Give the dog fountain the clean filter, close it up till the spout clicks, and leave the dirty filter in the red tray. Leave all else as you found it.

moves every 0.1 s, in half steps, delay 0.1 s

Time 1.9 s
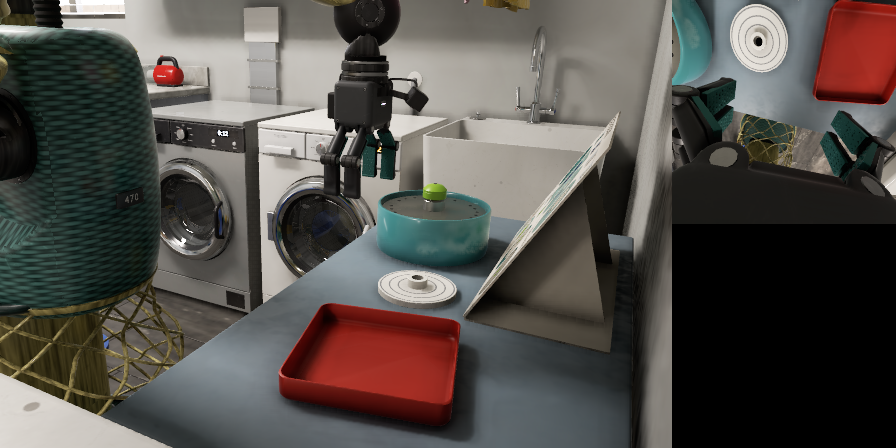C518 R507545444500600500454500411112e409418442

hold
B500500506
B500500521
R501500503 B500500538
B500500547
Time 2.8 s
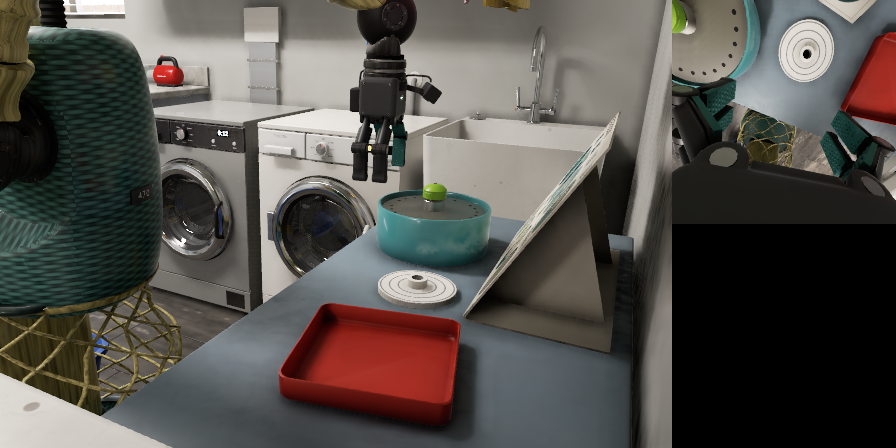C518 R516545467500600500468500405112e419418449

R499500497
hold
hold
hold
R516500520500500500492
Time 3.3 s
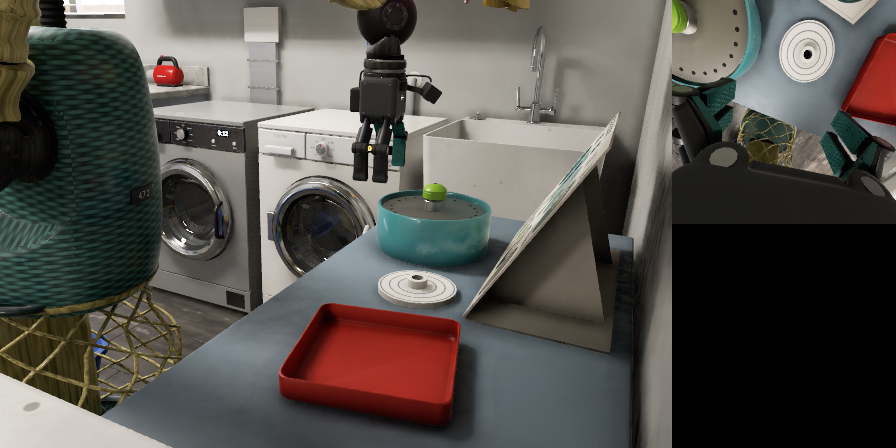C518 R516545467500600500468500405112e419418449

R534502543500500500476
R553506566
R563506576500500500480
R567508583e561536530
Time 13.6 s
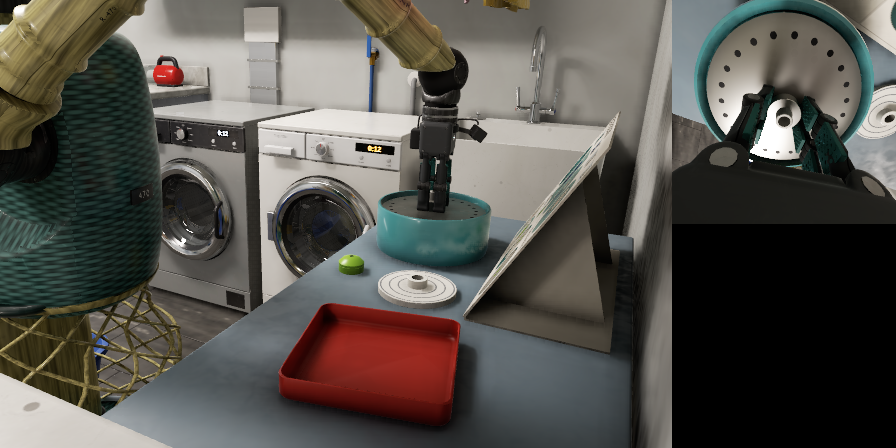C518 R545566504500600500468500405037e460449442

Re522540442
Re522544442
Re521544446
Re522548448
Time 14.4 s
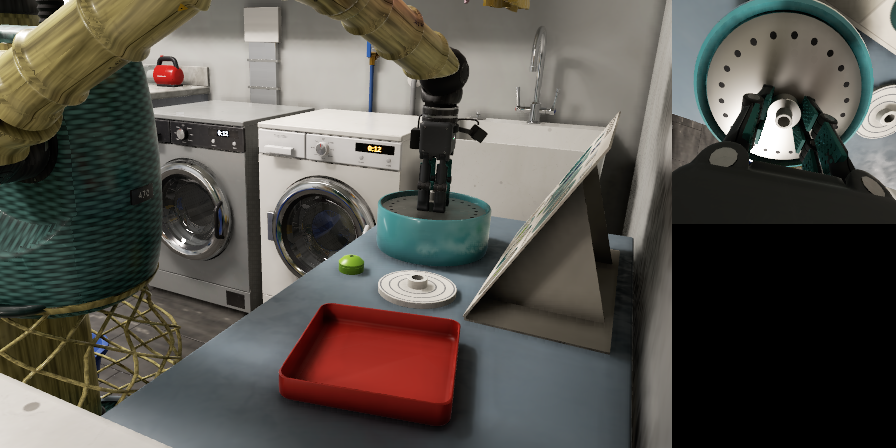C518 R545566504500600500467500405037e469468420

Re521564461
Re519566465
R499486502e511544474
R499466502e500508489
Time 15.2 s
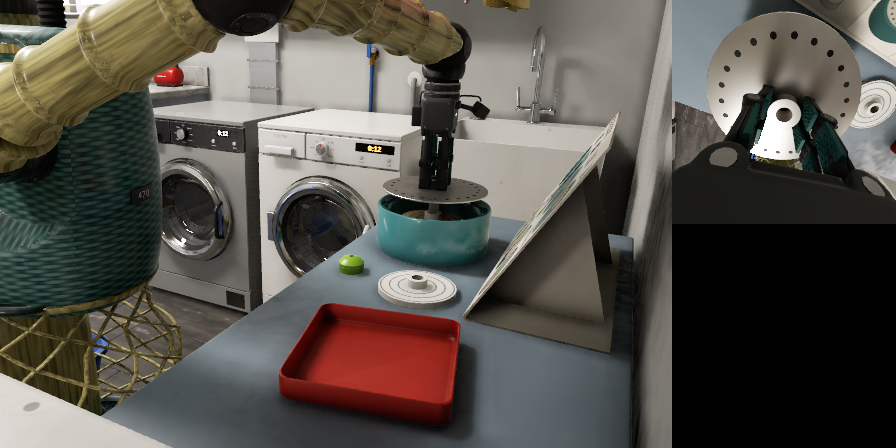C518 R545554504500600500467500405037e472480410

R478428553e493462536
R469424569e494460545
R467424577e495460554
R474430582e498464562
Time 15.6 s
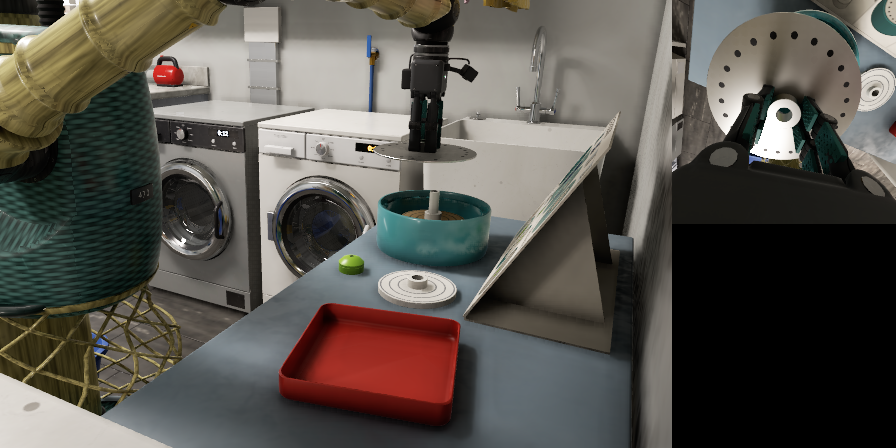C518 R540538516500600500467500405037e470472417

R486436590e503472575
R500442598e509482588
R520458602e514496601
R539486599e522514609
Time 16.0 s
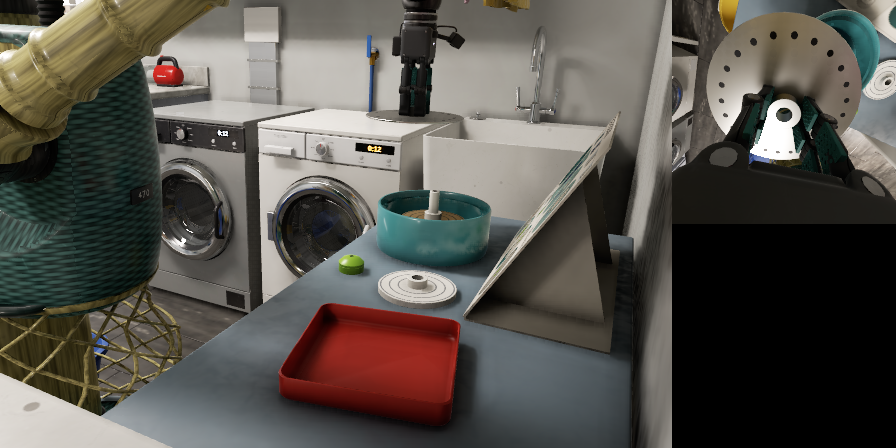C518 R538524536499600500467500405037e471466433

R551524586e528534599
R554560568e533554577
R543586548e536566550
R530602532e530564526
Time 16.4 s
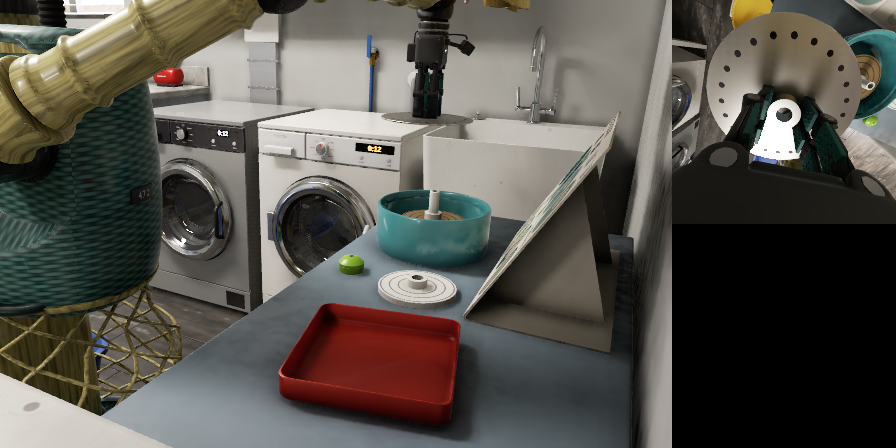C518 R548532553499600500467499405037e477473454

R518606519e525556513
R510610513e521552507
R509610510e520552504
R508612506e519552501
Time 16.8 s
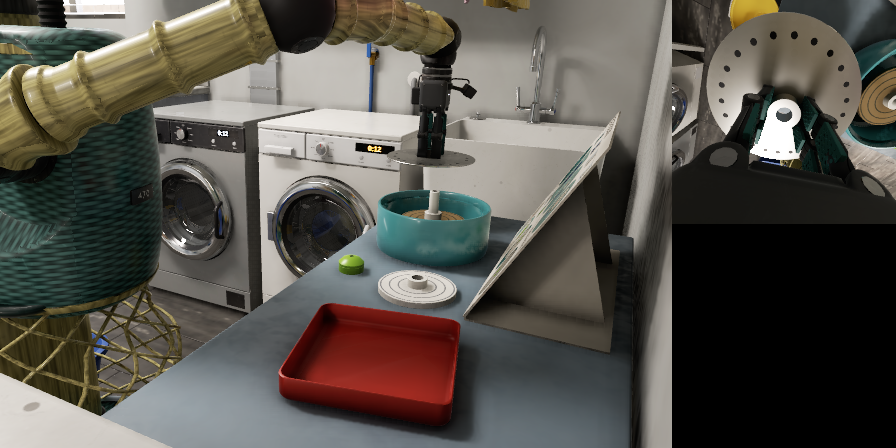C518 R552551557499600500467500405037e483486459

R506598502e517548501
R502578501e513540499
R500548500
hold
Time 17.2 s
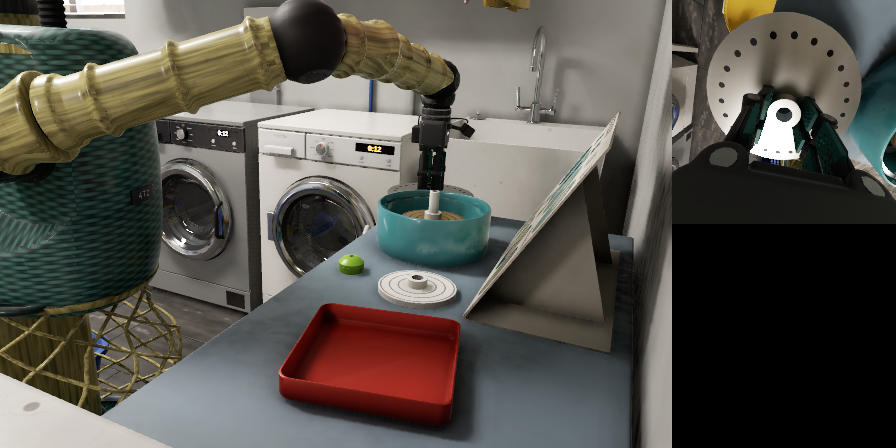C518 R553574558499600500467500405037e486496460

R500500500
hold
hold
R498514499
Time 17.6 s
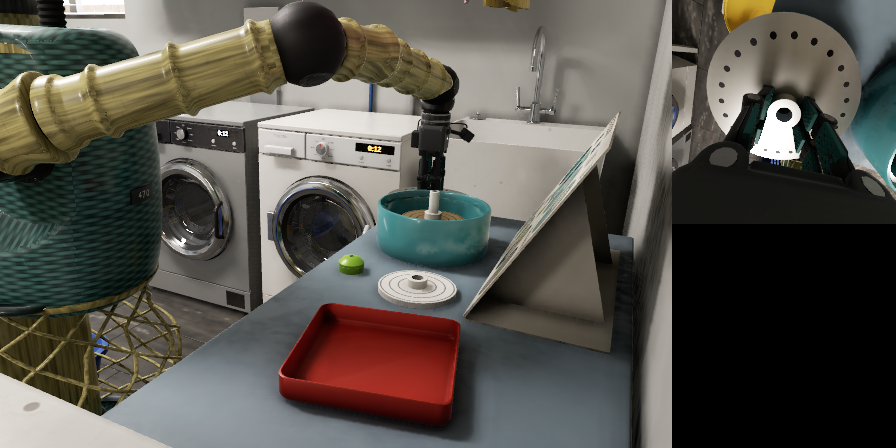C518 R553575558500600500467500405037e487497460

R496536498
R498546499
R500538500500500500520e506522500
R500522500
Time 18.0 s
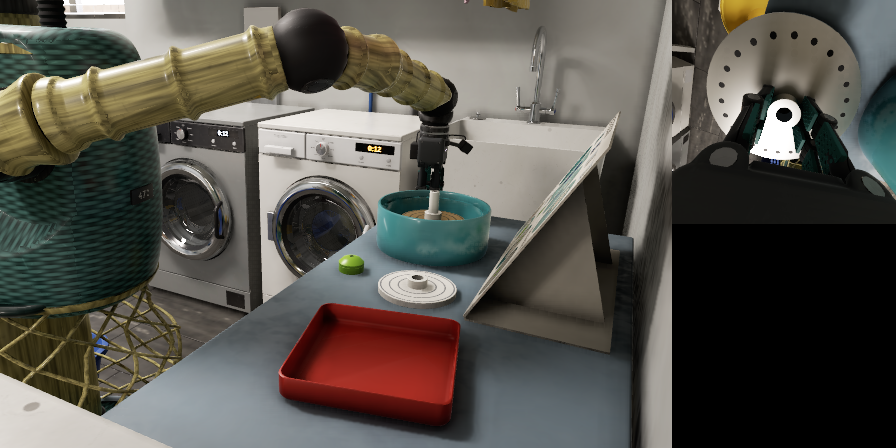C518 R553583558500600500467500405037e487499460

hold
hold
hold
R499486502
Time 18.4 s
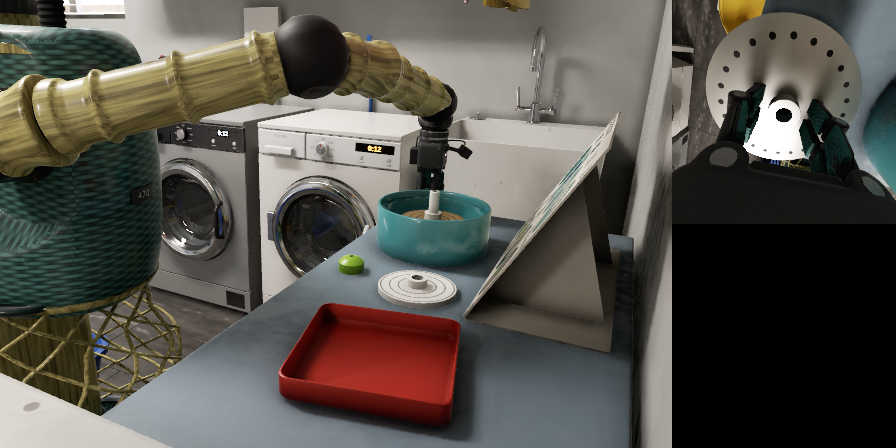C518 R553584558500600500467500405057e488502460

R499464502
R499438493e490468487
R497420477500500500503e489460474
R494418452500500500503e484452450
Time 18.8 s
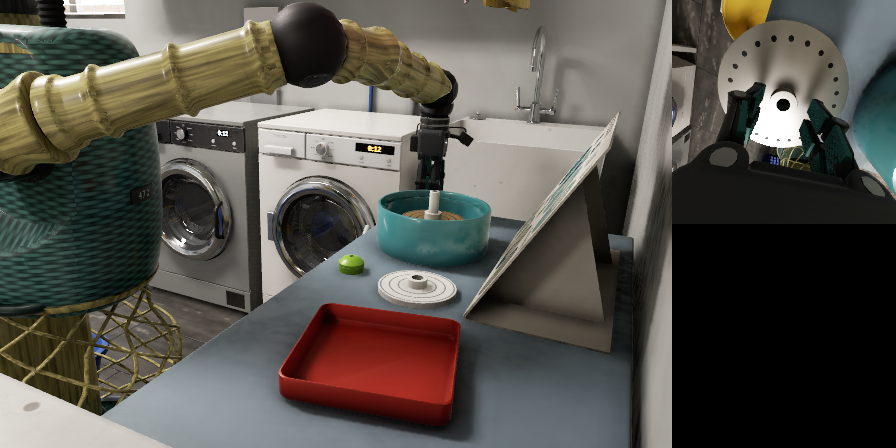C518 R553575557500600500467500405057e487498460

R489426428500500500497e482450429
R486440409e481458412
R485454401499500502496e479466406
R486464394e476470403
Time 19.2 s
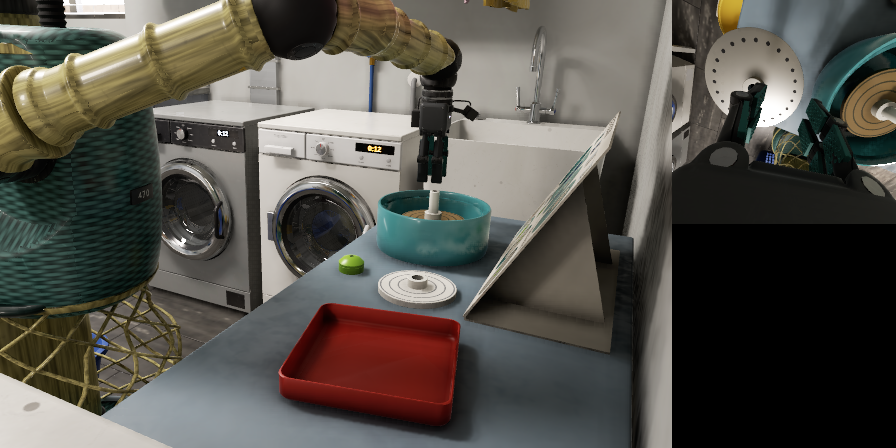C518 R551560541501600500467500405053e483487445

R487470392e474476402
R487478391e471482403
R488486389e469488404
R487496401e472494417
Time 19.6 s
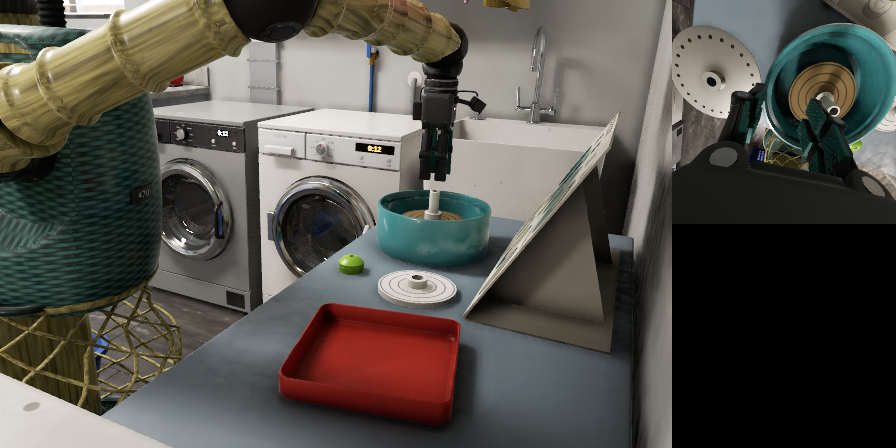C518 R548555518501600500468500405053e478482425

R489504422e478500434
R493508454
R499506482
R499502497
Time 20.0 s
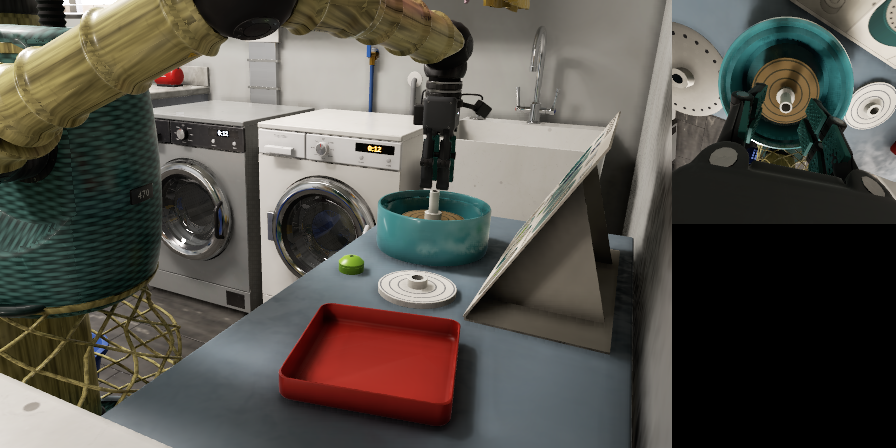C518 R546555504500600500468500405053e473481410

R499500502500500500500
R500500500
hold
R500514500
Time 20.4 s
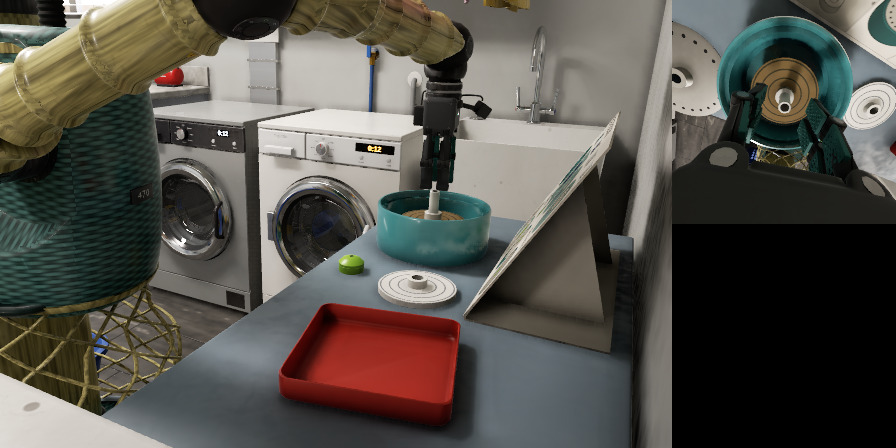C518 R546555504500600500468500405053e473481410

R500534500
R498552499e510524498
R498560499e511530494
R497556497e509526495
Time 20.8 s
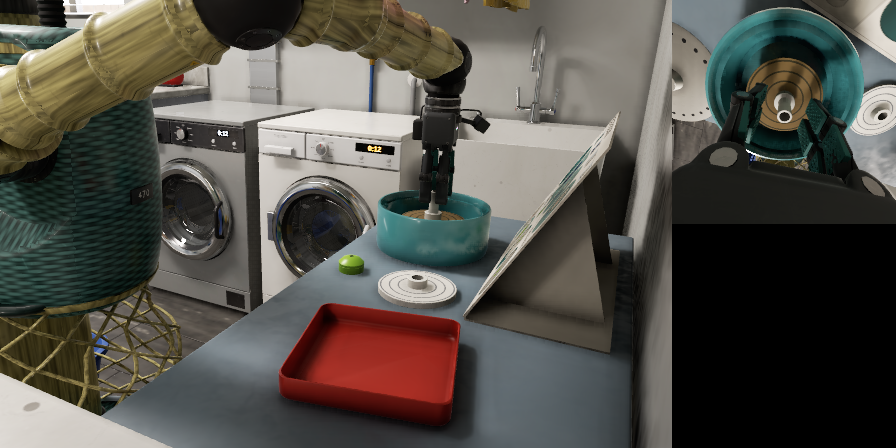C518 R546562504500600500468500405053e474484410

R499540497e507518499
R498520499
hold
hold
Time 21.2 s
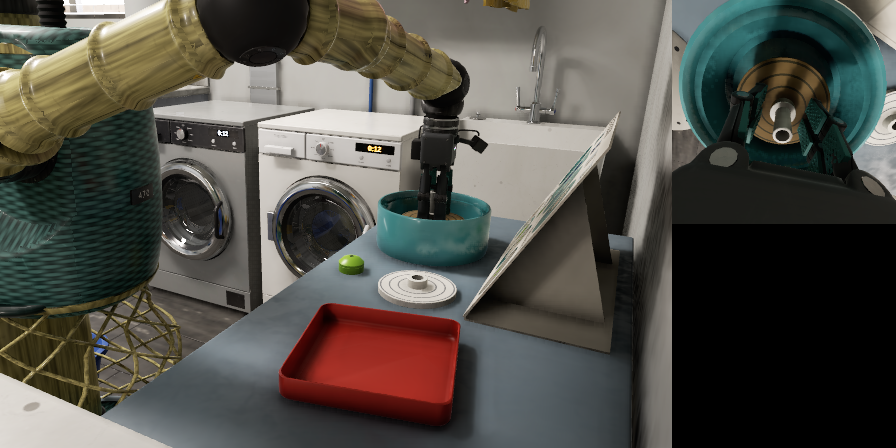C518 R546571503500600500468500405053e475488409

R499500502500500500465
hold
hold
hold
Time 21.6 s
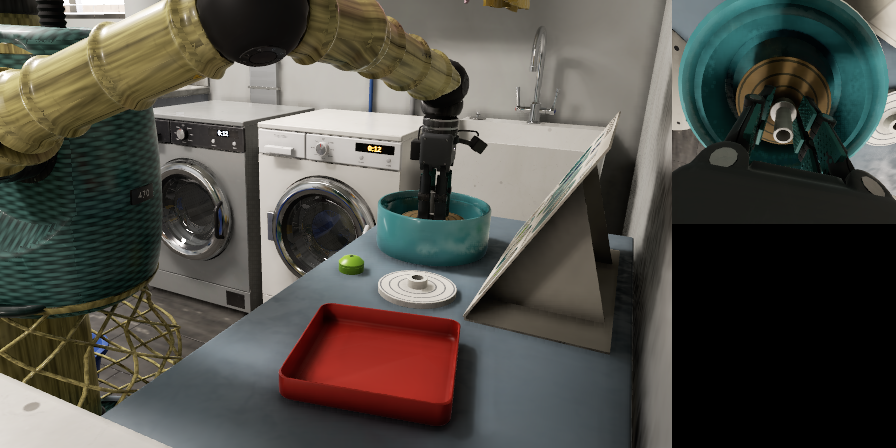C518 R545571504500600500468500405034e475488409

hold
R500488500
R499468502
R499446502e491478501
R500432500e489474500
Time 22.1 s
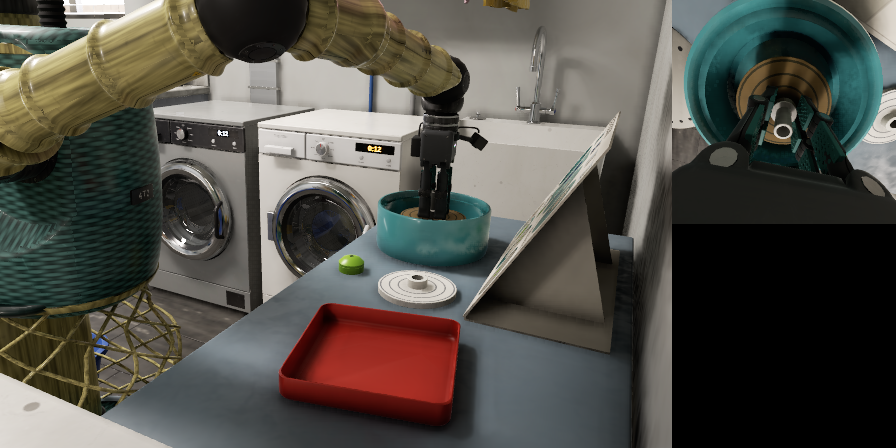C518 R545568504500600500468500405029e475486409

R500428500e487470501
R497430501e486470503
R487444486e480474485
R470464459e471478460
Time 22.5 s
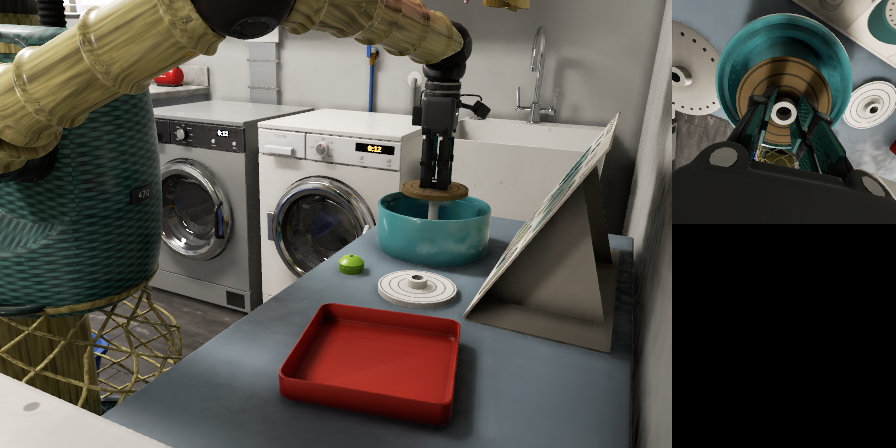C518 R545553504500600500468500405029e472480409

R454484435e459482433
R443496420e452490419
R439504414e448496413
R439506412e443498413
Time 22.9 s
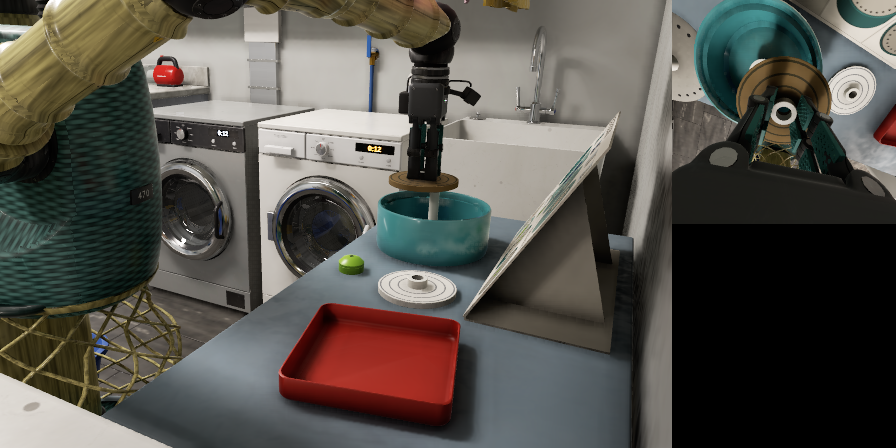C518 R536549491501600500468501405029e463476396

R441510408e441502414
R445514403e439510414
R449518400e435514416
R453518400e434516420
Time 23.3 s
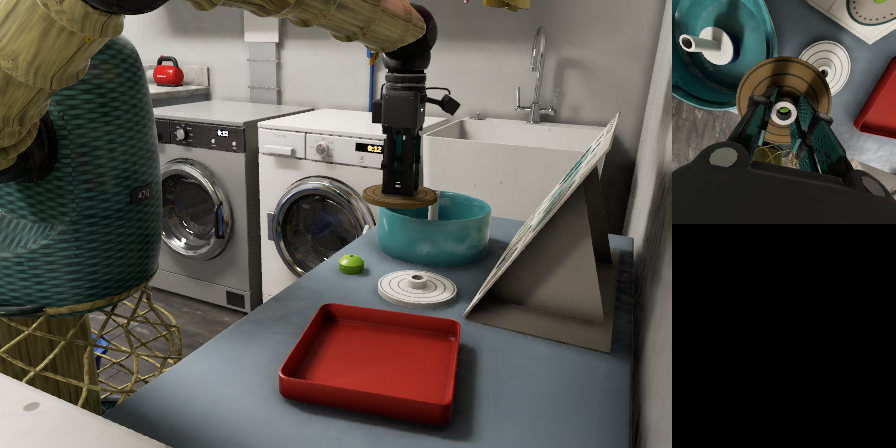C518 R524551472501600500468501405029e450477377

R460518399e434520425
R468518400e435522432
R475522399e436524436
R481522396e438526441
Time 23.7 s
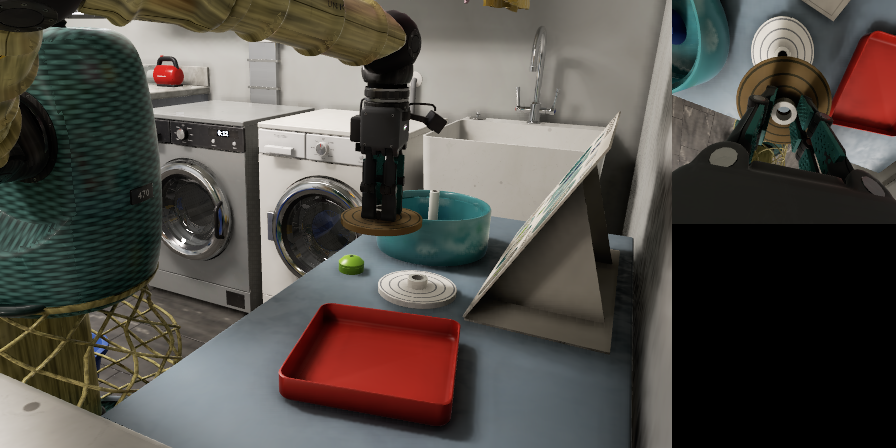C518 R515555450500600501468501405029e436481361

R485522396e439530444
R488526395e439530448
R490528394e441530454
R495528394e442532456
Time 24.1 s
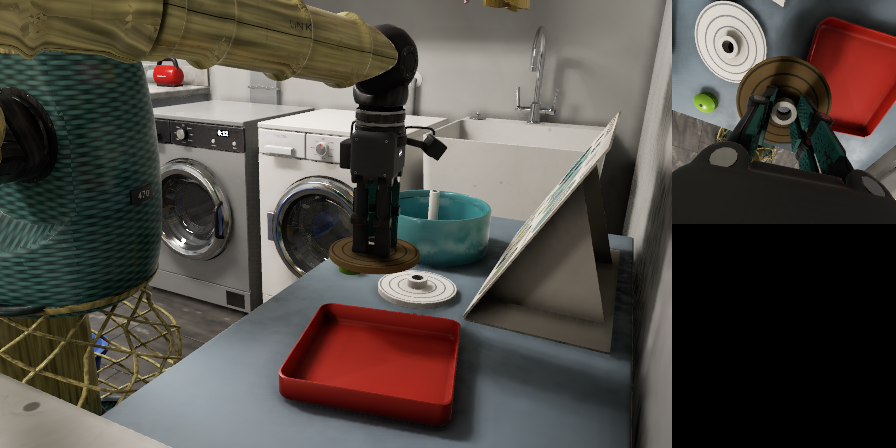C518 R512560428500600501468501405029e422487348

R497534394e449536461
R500538398e454538465
R500540418e465530475
R501540446e481526483
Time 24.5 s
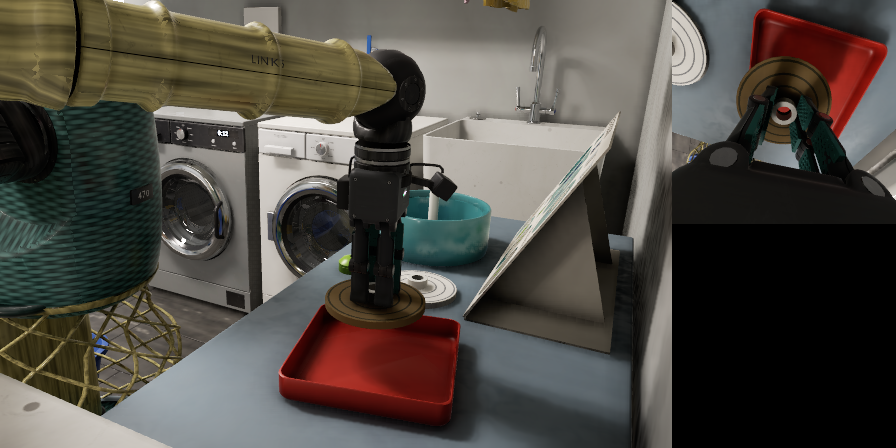C518 R511567405500600501468501405029e411495340

R503530473
hold
R500500500
hold
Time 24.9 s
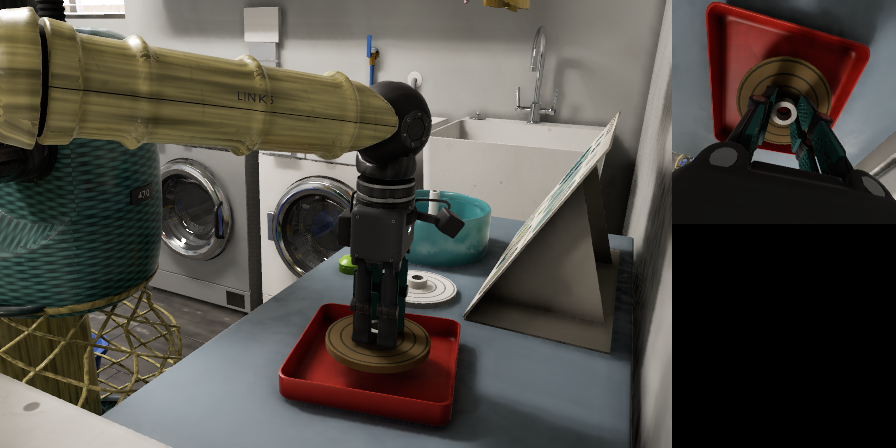C518 R511573397500600500468500405029e408499337

hold
R500514500
R500534500
R499542502
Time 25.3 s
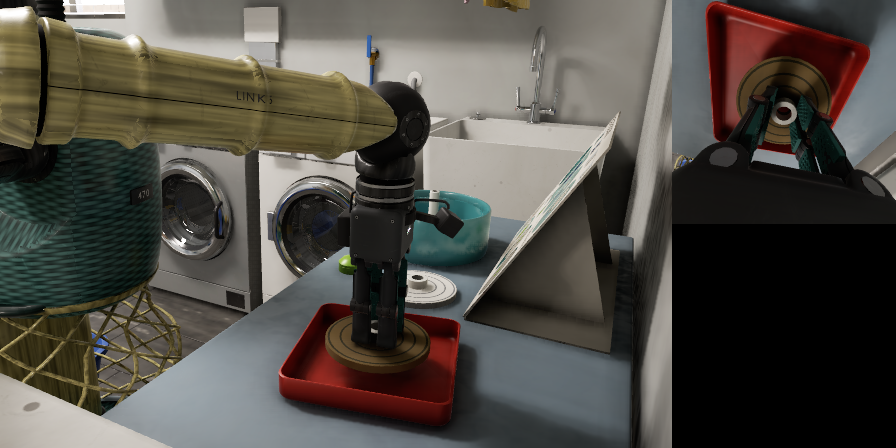C518 R511574397500600500468500405029e408499337

R501536503500500500520
R500522504
hold
hold
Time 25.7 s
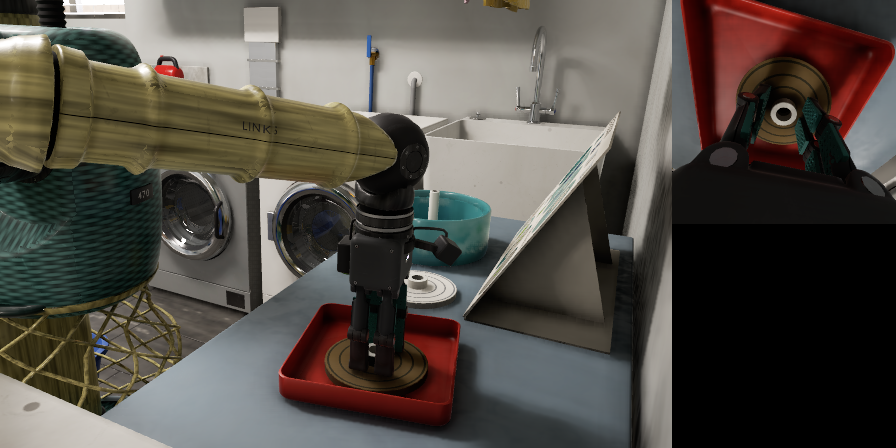C518 R511582397500600500468500405049e409501337

hold
R500488500e496502498
R501470503e497494501
R506462522e510484508
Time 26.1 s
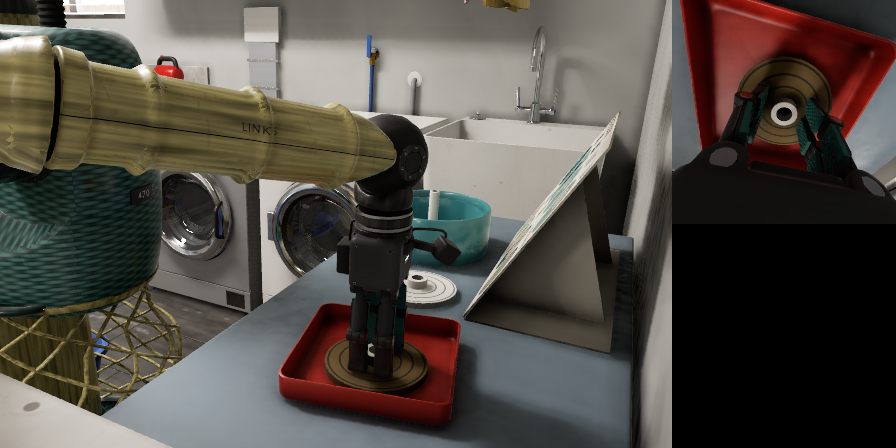C518 R511581397500600500468500405049e409501337

R517466553500500500504e535478521
R527478581e558478533
R531486596e569476542
R532490598e572480545
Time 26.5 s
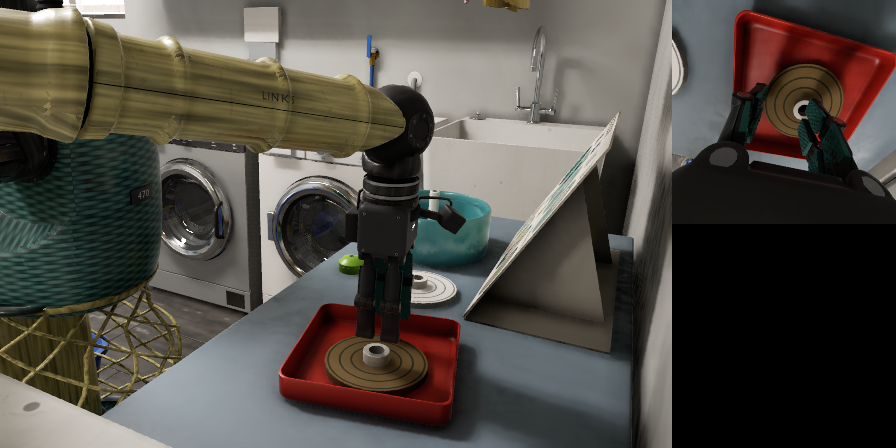C518 R513575405500600500468500405052e416497341

R532492598e571484547
R532496598e573486553
R534498601e574486557
R534498599501500498503e571488558
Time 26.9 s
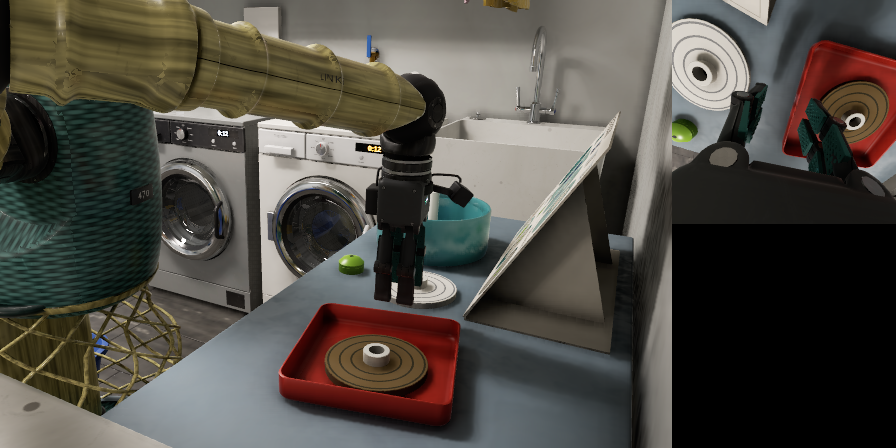C518 R520573425500600500468500405053e431493352

R535502597e568492559
R530506584500500500497e560498553
R520510565e547502544
R510508539
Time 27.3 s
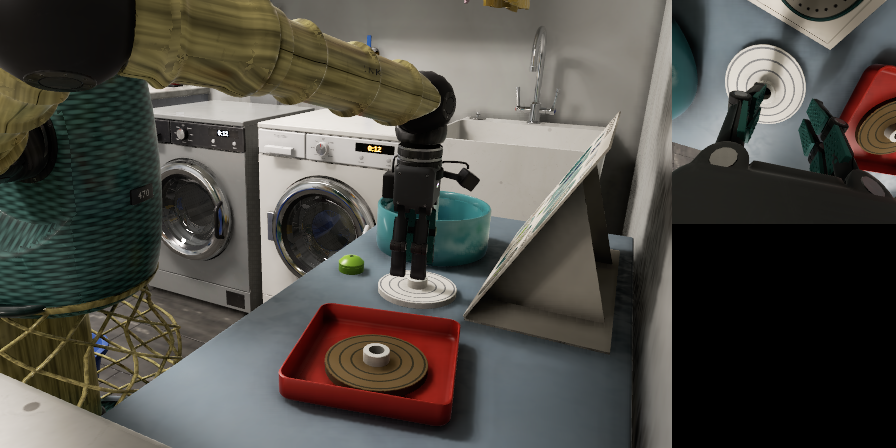C518 R528573446500600500467500405056e446491364

R505504515
R503500503
hold
hold
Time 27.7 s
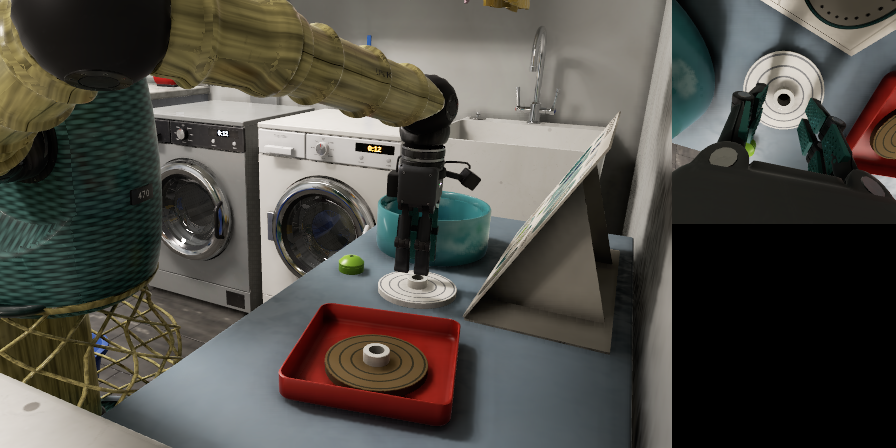C518 R530575453499600500467500405052e450491368

R499498497
hold
hold
R499500502
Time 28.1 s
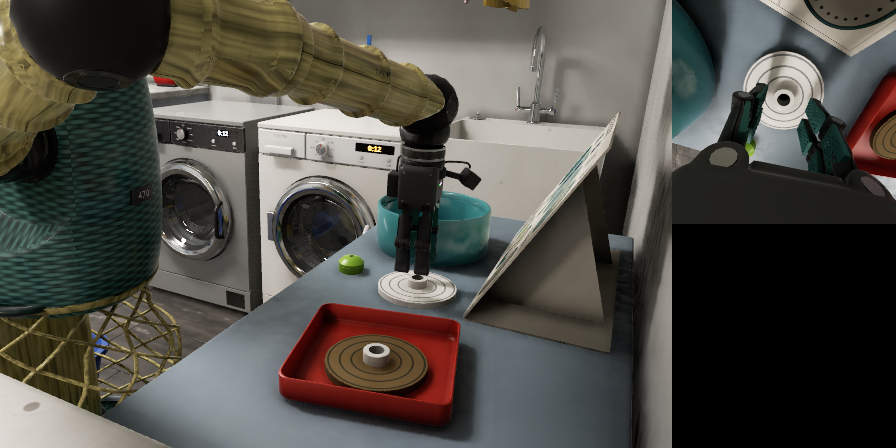C518 R530575453500600500468500405052e450491368

hold
R502512501
R508530501
R510538502e513524501
R506532502
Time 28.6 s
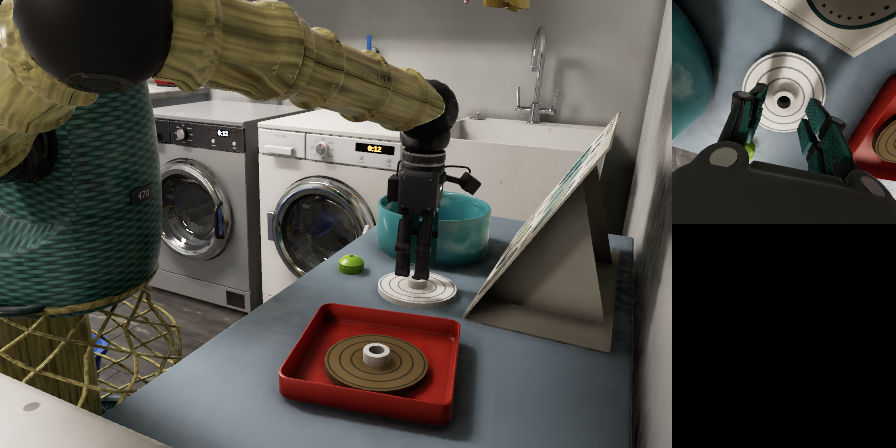C518 R531578453500600500467500405052e451492368

R502520501
hold
hold
R500500500501500498466
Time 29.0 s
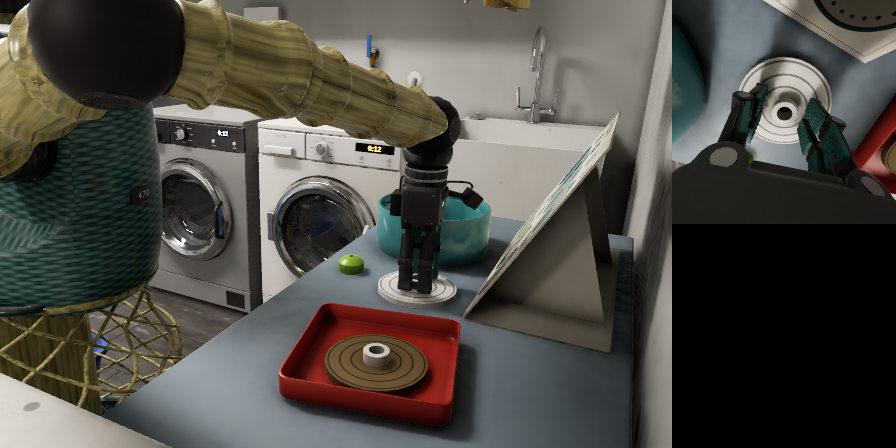C518 R532582454500600500467500405052e452495368

hold
R497500501500500500500
hold
R500494500
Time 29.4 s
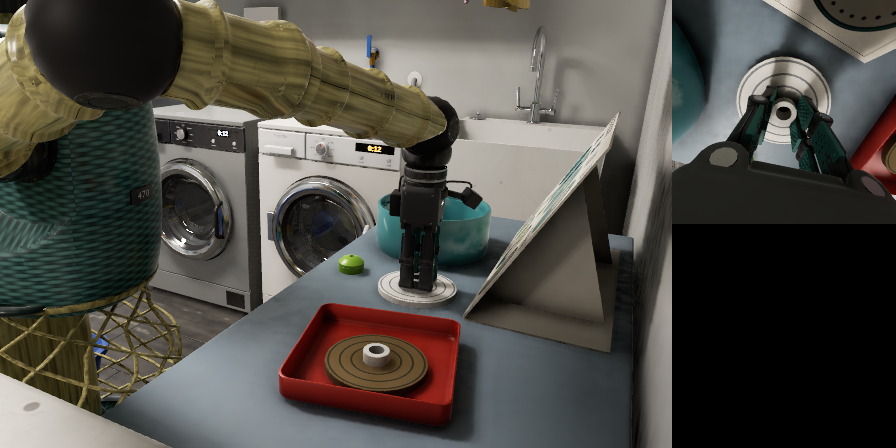C518 R531582454500600500467500405029e452495368

R500472500
R500444504e490474502
R499414517e492462510
R498400532e496454520
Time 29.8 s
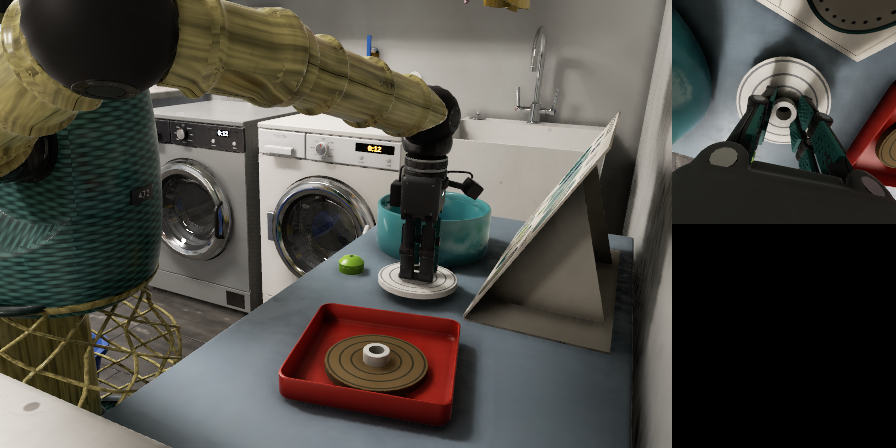C518 R531576454500600500467500405029e451492368

R496402555e507450535
R495416578e520454552
R501434596e531460565
R509454603e541470574
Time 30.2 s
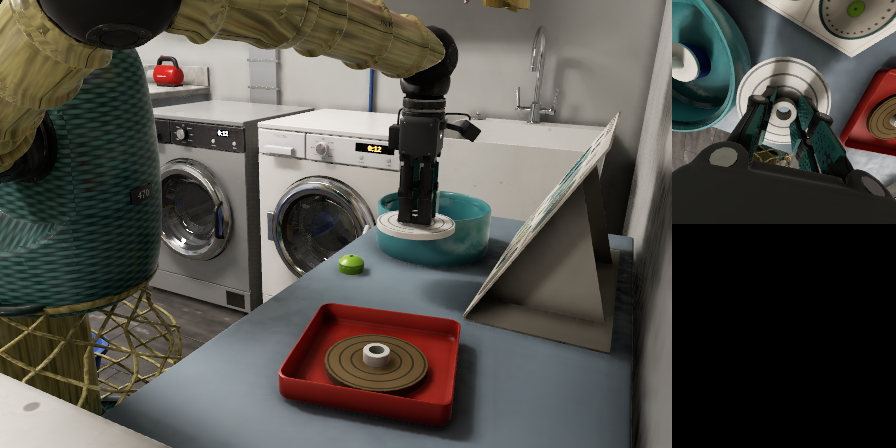C518 R531556465500600500467500405029e452482375

R522472607e550482582
R536484606e554492588
R548498603e557504591
R552508593e552512587
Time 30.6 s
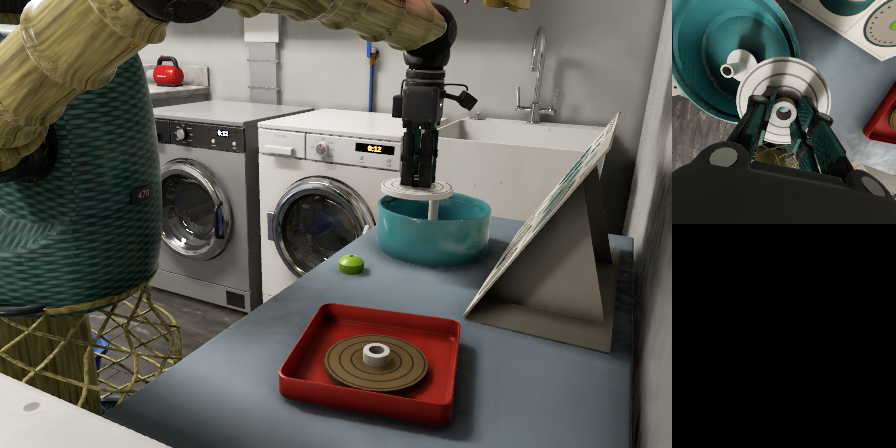C518 R534549484500600500467500405029e462477393

R546518571e542516570
R533520546e528514547
R517512522e514508523
Re504504506
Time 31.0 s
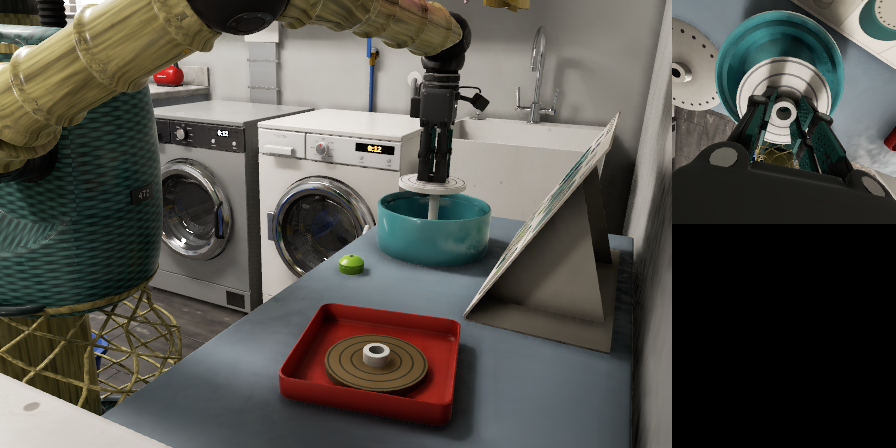C518 R544552503499600500467499405029e471480409

R500500500
hold
hold
R501500498
R501504498
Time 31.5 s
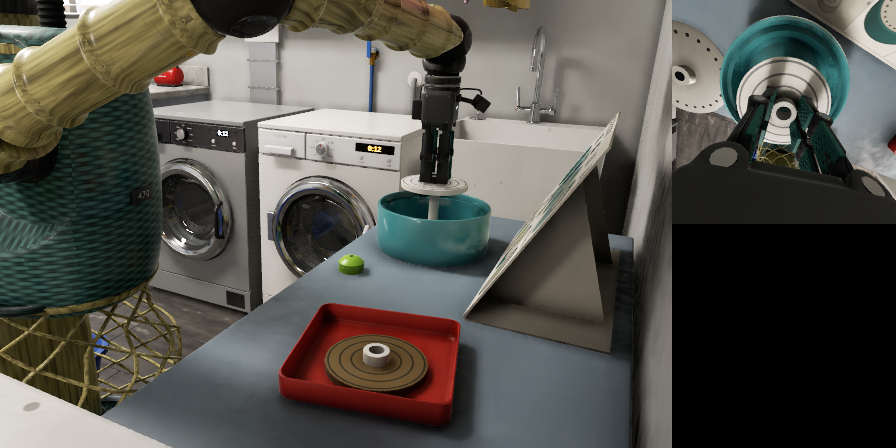C518 R545552504500600500467500405029e472481409

R503508499
R503510499
R503510499
R500510500
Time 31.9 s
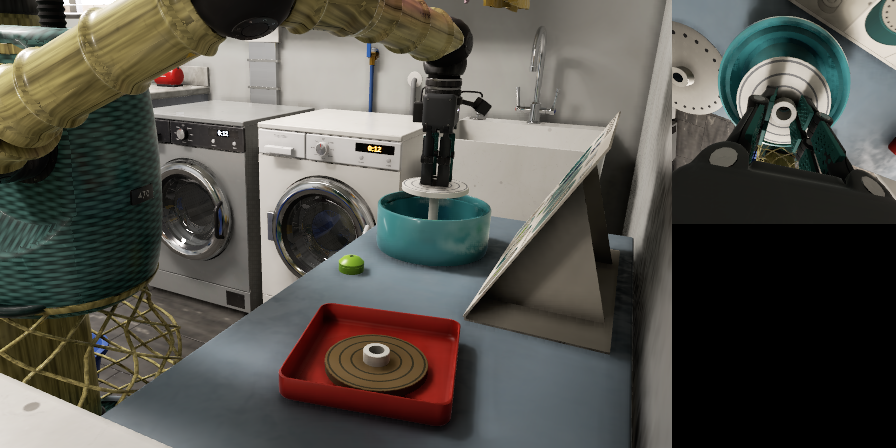C518 R546554504500600500467500405029e472481409

R500508500
R500506500
hold
hold
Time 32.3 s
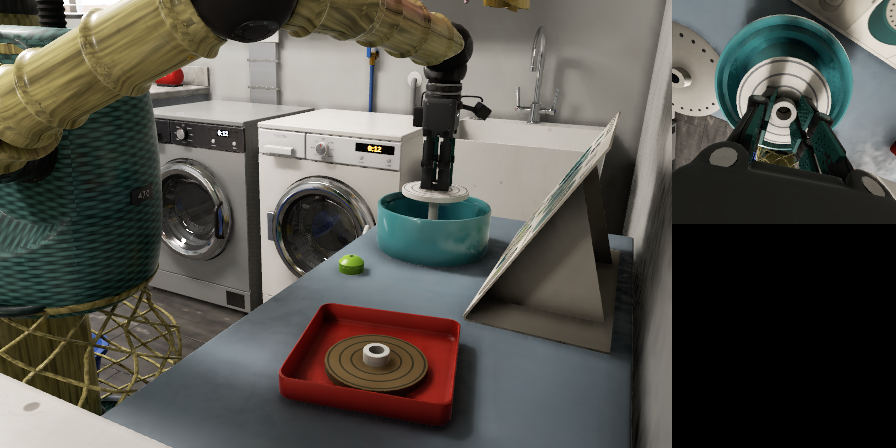C518 R546556504500600500467500405029e473482409

hold
R500520500e505512498
R500542500e510522498
R500560500e512528498
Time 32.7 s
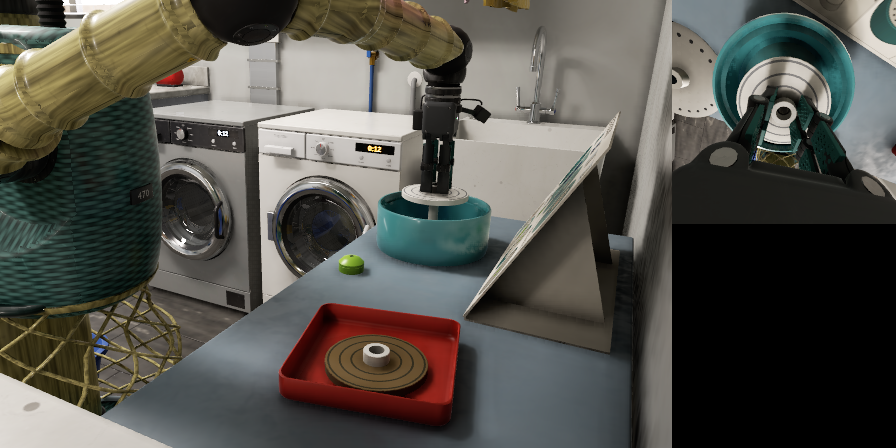C518 R546559504500600500467500405029e473483409

R499558502e512528498
R500546500
R500532500500500500520
R500516500
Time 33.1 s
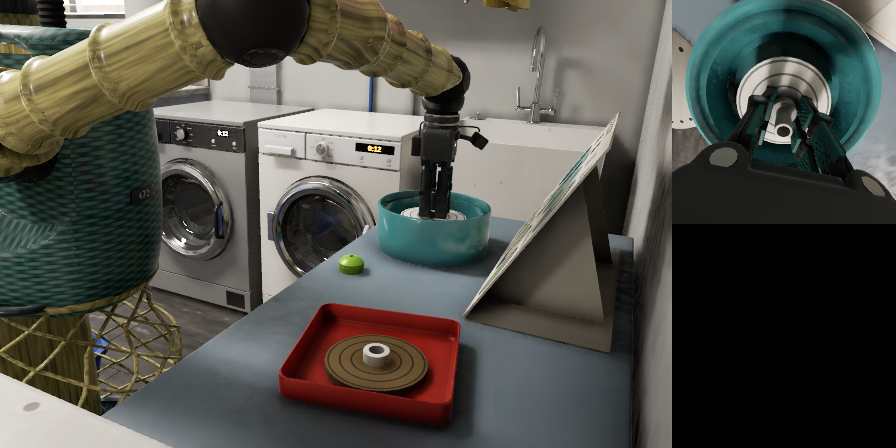C518 R546569504500600500467500405029e475488409

hold
hold
R499494502
R499476502
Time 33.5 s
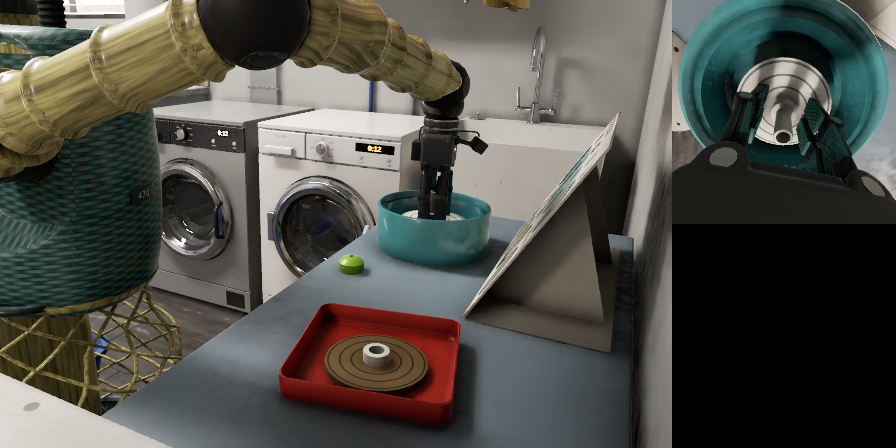C518 R546571504500600500467500405049e475489409

R497452501e492480499
R497426501e487470499
R501414507500500500505e486464507
R507432535e499474532
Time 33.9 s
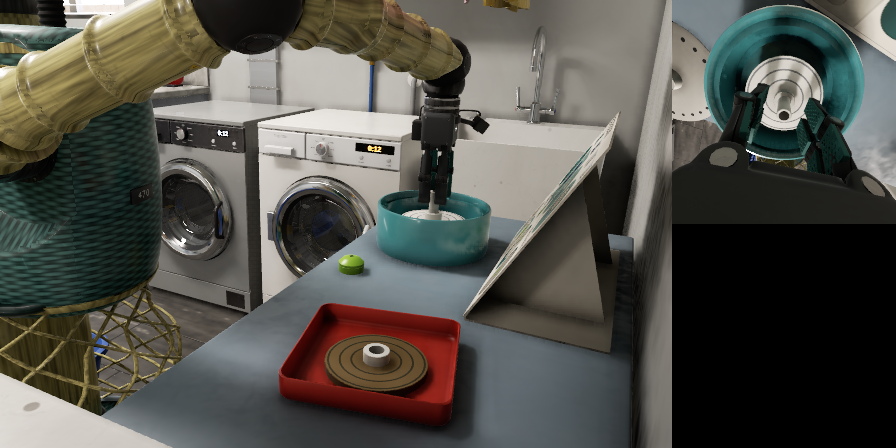C518 R545562504500600500467500405049e474485409

R511462567e516488561
R514488595e526498583
R515502608500500500508e530506595
R514514612e531514602
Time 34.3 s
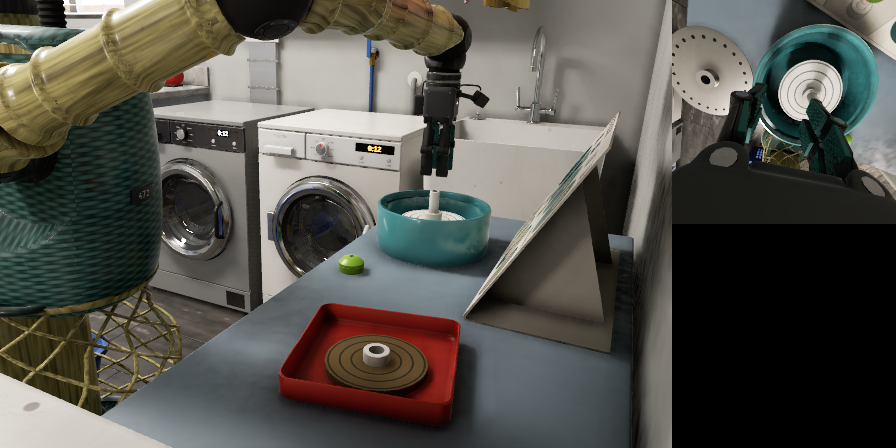C518 R548552516500600500467500405054e476481420

R516522613e528520603
R514532610e525528600
R512544605e522534596
R509562593e520542587
